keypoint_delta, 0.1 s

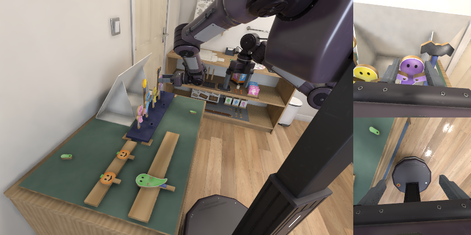R 338 344 826, 0 100 0, 94 0 33, 110. L -40 405 964, -95 20 24, 24 -1 97, 51. Base. Camera 1383, 6 57 82, 99 -11 0

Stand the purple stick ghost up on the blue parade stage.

R500500500500500500500500500 L499504500498501489503500508 B500500500
